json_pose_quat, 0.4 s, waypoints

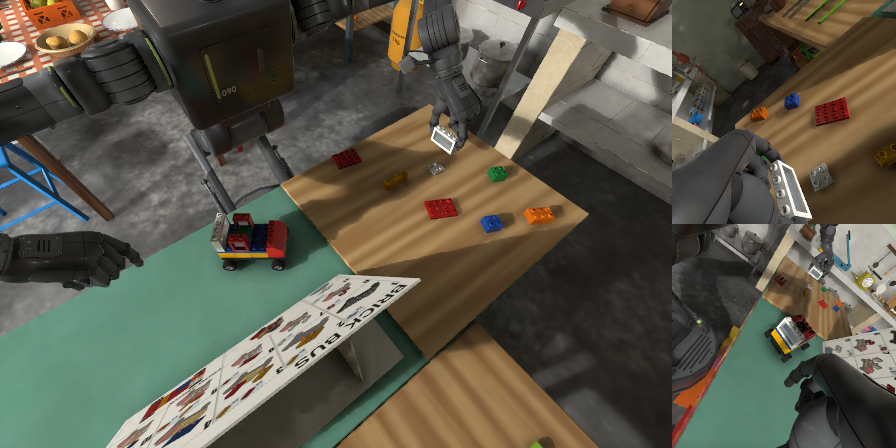R 368 -405 114, 0 0 -100, 17 98 0, 51, tips 15 1 124, 15 92 125, 6 43 74, -10 40 66, -22 39 59. L 461 315 83, 0 0 -100, -100 0 0, 39, tips 15 -9 125, 15 -81 125, 7 -44 66, -10 -40 59, -21 -40 53. Base. Camera 768 -229 592, -44 32 -84, 59 80 -1
{"right": {"position": [0.368, -0.405, 0.114], "rotation": [0.001, 0.088, 0.996, 0.000], "gripper": 0.051, "thumb": [0.015, 0.001, 0.124], "index": [0.015, 0.092, 0.125], "middle": [0.006, 0.043, 0.074], "ring": [-0.010, 0.040, 0.066], "little": [-0.022, 0.039, 0.059]}, "left": {"position": [0.461, 0.315, 0.083], "rotation": [0.003, -0.707, 0.707, 0.000], "gripper": 0.039, "thumb": [0.015, -0.009, 0.125], "index": [0.015, -0.081, 0.125], "middle": [0.007, -0.044, 0.066], "ring": [-0.010, -0.040, 0.059], "little": [-0.021, -0.040, 0.053]}, "base": [0.000, 0.000, 0.000]}

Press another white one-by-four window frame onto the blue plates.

{"right": {"position": [0.368, -0.406, 0.113], "index": [0.015, 0.093, 0.125], "middle": [0.006, 0.044, 0.074], "little": [-0.021, 0.040, 0.058]}, "left": {"position": [0.453, 0.209, 0.105], "rotation": [0.001, -0.655, 0.755, 0.001], "gripper": 0.024, "thumb": [0.017, -0.039, 0.119], "index": [0.018, -0.052, 0.119], "middle": [0.007, -0.045, 0.063], "ring": [-0.010, -0.041, 0.057], "little": [-0.021, -0.041, 0.052]}}
